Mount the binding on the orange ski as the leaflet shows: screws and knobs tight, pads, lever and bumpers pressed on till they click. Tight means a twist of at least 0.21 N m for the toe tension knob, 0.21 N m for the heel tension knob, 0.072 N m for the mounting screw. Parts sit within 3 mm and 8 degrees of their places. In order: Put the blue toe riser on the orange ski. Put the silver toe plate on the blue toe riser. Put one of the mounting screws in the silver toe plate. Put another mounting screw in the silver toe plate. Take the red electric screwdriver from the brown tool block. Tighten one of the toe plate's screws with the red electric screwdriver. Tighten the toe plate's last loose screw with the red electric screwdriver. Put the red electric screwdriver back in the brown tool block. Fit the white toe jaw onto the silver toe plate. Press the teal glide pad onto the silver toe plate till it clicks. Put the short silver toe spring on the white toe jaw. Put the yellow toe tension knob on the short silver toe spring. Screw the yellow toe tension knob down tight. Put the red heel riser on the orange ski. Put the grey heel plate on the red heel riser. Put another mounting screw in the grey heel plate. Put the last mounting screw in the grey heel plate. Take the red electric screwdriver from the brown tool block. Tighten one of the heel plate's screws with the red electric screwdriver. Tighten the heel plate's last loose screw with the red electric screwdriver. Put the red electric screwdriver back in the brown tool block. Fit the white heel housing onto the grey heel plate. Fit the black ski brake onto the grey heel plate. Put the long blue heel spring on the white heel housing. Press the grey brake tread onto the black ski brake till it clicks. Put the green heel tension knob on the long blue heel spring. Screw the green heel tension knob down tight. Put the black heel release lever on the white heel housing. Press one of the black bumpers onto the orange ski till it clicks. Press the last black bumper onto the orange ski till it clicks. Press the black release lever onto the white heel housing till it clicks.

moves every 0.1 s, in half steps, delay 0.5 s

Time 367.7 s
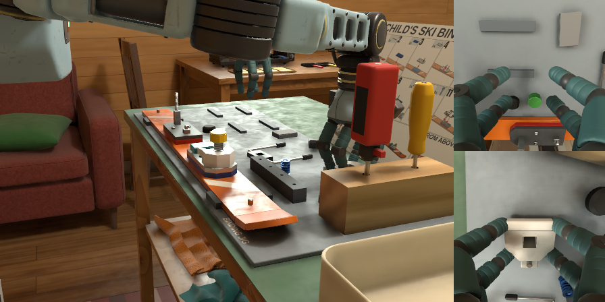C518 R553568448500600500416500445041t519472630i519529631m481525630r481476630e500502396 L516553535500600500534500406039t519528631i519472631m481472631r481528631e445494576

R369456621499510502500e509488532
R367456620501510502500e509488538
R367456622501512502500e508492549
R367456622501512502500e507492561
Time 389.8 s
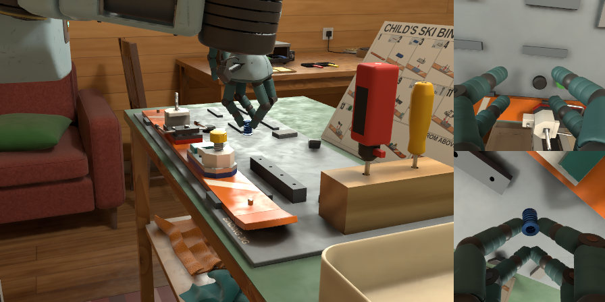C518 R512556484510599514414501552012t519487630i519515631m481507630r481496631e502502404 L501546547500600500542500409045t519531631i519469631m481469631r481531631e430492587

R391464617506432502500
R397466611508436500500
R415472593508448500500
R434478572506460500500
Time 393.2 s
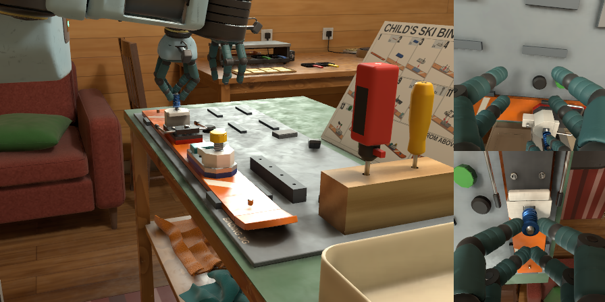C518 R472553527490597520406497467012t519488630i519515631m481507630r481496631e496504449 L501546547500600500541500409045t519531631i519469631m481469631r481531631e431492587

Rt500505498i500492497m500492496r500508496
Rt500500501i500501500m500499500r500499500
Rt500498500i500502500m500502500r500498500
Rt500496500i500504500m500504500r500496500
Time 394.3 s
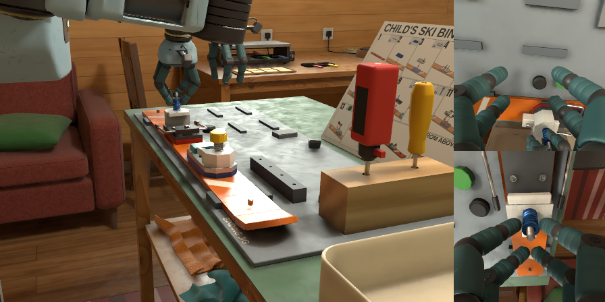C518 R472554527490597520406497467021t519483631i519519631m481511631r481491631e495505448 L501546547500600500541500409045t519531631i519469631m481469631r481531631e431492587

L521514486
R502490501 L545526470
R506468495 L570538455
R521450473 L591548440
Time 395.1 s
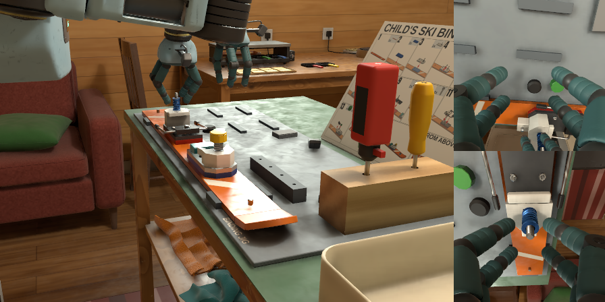C518 R472553527490597520406497467028t519478631i519522631m481522631r481478631e496504448 L505548544500600500542500409045t519531631i519469631m481469631r481531631e434493585

R590456371 L570540448
R590458371 L544528465
R588460374 L522516484
R578464388
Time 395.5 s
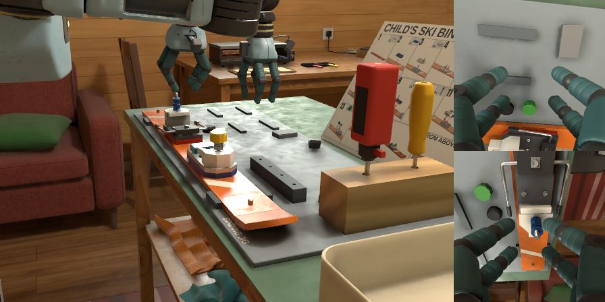C518 R480544515490597521406498467028t519478631i519522631m481522631r481478631e501500436 L524558532498600500542501409045t519531631i519469631m481469631r481531631e452497567

R563470409
R545480436
R526488464 L493502502
hold
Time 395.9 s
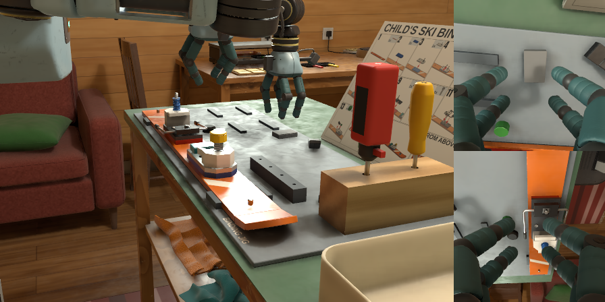C518 R493537497490597521406498467028t519478631i519522631m481522631r481478631e504498420 L533562526499600500542501409045t519531631i519469631m481469631r481531631e458500555

hold
hold
hold
L495516503
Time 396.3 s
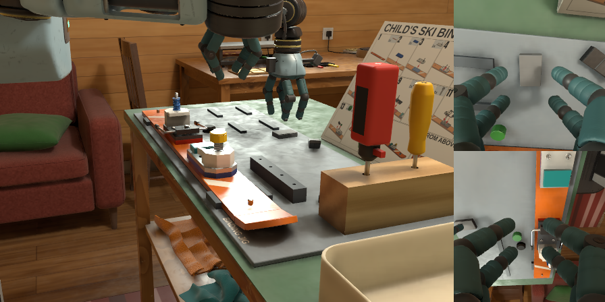C518 R502533483490597521406497467028t519478631i519522631m481522631r481478631e503497404 L534563525500600500542500409045t519531631i519469631m481469631r481531631e459500553

L494534505
L494550505
L495556503
L495552503
L493542502
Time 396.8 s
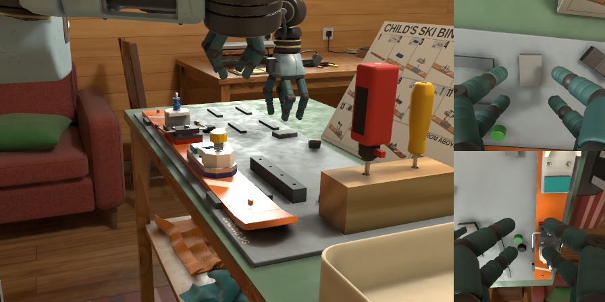C518 R503532481490597520406497467028t519478631i519522631m481522631r481478631e503496402 L534563525500600500542500409045t519531631i519469631m481469631r481531631e459500553

L491528501
hold
hold
Lt500494500i500506500m500506500r500494500
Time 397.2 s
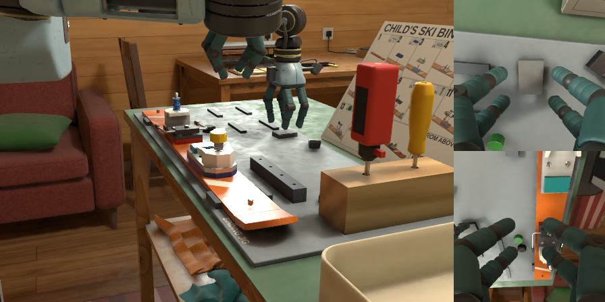C518 R503532481490597520406497467028t519478631i519522631m481522631r481478631e503496402 L535569525500600500542500409045t519531631i519469631m481469631r481531631e459503551

Lt500488500i500512500m500512500r500488500
Lt500487500m500512500r500488500
Lt500496499i500504499m500505499r500496499
Lt500487495i500519493m500519493r500481493
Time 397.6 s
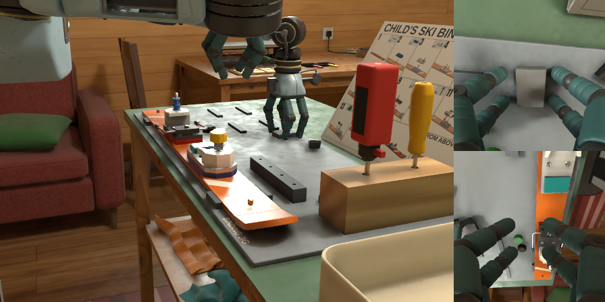C518 R503532481490597520406497467028t519478631i519522631m481522631r481478631e503496403 L535574525500600500541500409045t519531631i519469631m481469631r481531631e460505549

Lt500476488i500535481m500536481r500464481
Lt500469484i500544473m500544472r500456472
L491502501i500543473
Lt499472486
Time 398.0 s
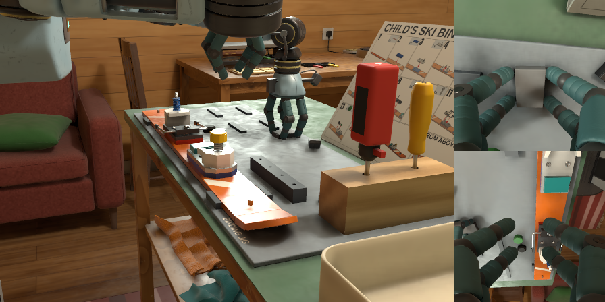C518 R503532481490597520406497467028t519478631i519522631m481522631r481478631e503496403 L535574525500600500541500409029t519523632i519477631m481477631r481523631e460505550

Li500543472
hold
hold
R512510510500478494500t500495500i500505500m500505500r500495500 L489486501
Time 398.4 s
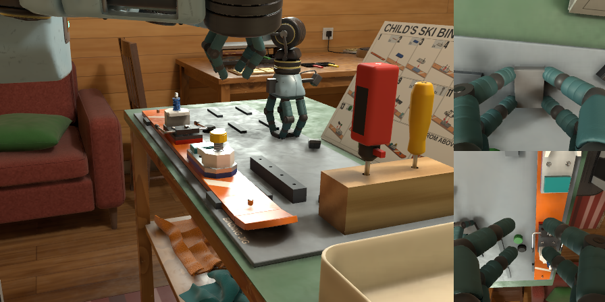C518 R503532482490597520406497467028t519478631i519522631m481522631r481478631e503496403 L535574525500600500542500409025t519520630i519479630m481479630r481520630e460505550

R525520514501452490500 L482472497500502500500
R546534520501418482500r500495500 L454462486
R561544525501392475500e498510493 L417460471500504500500
R570550530502374473500 L381460458498506499500
R576554532500364473500 L356462450498508499500
R576556532500360473500 L345460446499508502500e472468550
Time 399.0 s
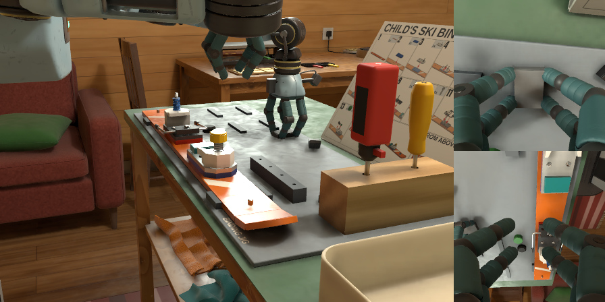C518 R504533482490597520406498465029t519477631i519522631m481523631r481478631e503496403 L535574525500600500541500409025t518520630i519479630m481479630r481520630e460505550

R579558530499358475500 L339462445499508504500
R581558531501356477500 L341462445499506504500
R581558531498356479500 L349468448499506504500
R581556531498356480500 L375480458499506504500
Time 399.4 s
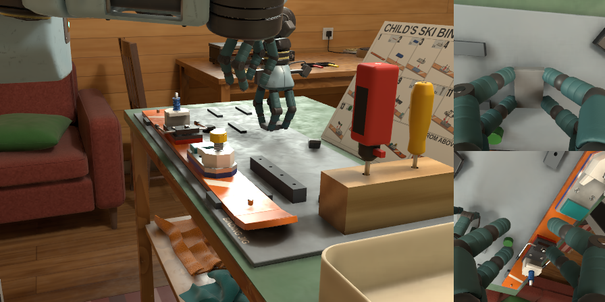C518 R514539485491598515442507419038t519473631i519527631m481527631r481473631e504498410 L523567520501600500539500408025t518520630i519479630m481479630r481520630e453501565

R579556530497356482500 L407496470
R581556531494358486500 L444504485
R577556530493362488500 L470506495
R565548526495382490500 Lt501473487m500543471
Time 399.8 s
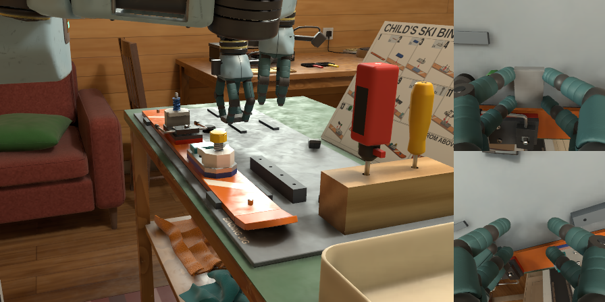C518 R526548489494599509516510402038t519473631i519527631m481527631r481473631e504500419 L499561511502600500536500407025t518520630i519479630m481479630r481520630e446497575

R550538520496406493500
R533522514498440493500
hold
hold
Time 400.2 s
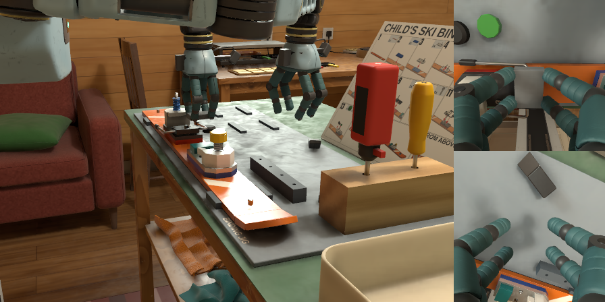C518 R537555493496600504574506433038t519473631i519527631m481527631r481473631e503500428 L486559506501600500534500406025t518520630i519479630m481479630r481520630e444497577

hold
hold
hold
hold
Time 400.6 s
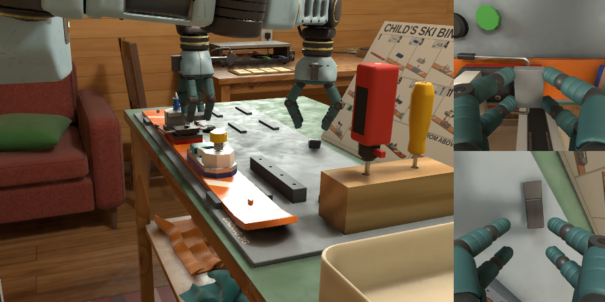C518 R546562496499600500598501482038t519473631i519527631m481527631r481473631e500501439 L485559506500600500534500406025t519520630i519479630m481479630r481520630e444497577

hold
hold
R501502502
hold
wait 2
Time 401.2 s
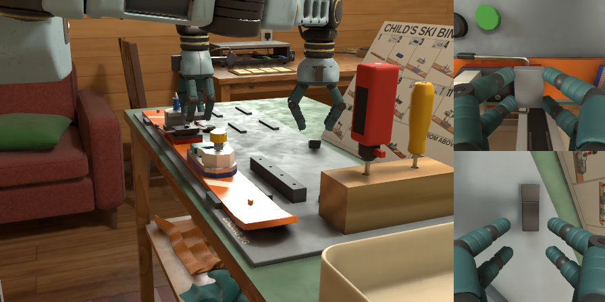C518 R547562496500600500599500487038t519473631i519527631m481527631r481473631e500501440 L485559506500600500534500406025t519520630i519479630m481479630r481520630e444497577

L489504501501500502500
L478506497500500506500
L470508495501498509500
L471510493501498509500
L478512497
L487512500
L493514502
L497514503
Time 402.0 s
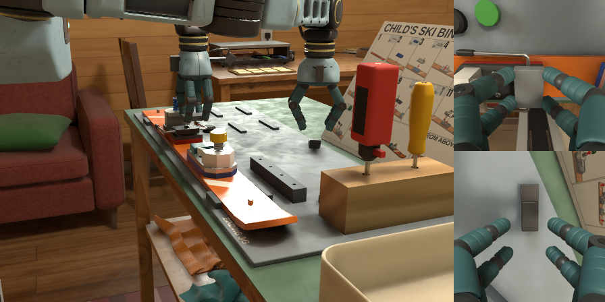C518 R547562496500600500599500487038t519473631i519527631m481527631r481473631e500501440 L483560506498600500534501406025t519520630i519479630m481479630r481520630e444497577

L497516503
L497516503
L497514503t499474488
hold
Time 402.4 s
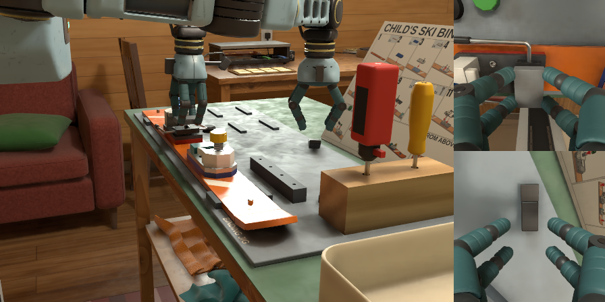C518 R547562496500600500599500487038t519473631i519527631m481527631r481473631e500501440 L480561505495600501534503406025t519520630i519479630m481479630r481520630e444498576

hold
hold
hold
hold
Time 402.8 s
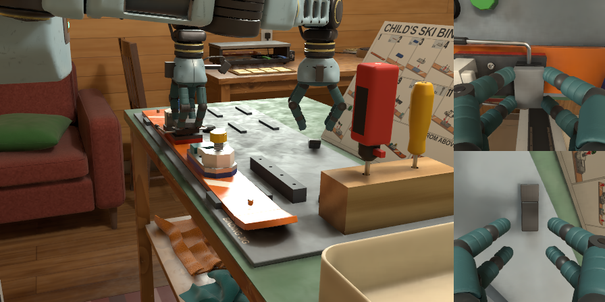C518 R547562496500600500599500487038t519473631i519527631m481527631r481473631e500501440 L480563505495600501534503406025t519520630i519479630m481479630r481520630e444499576

hold
hold
hold
L498506501
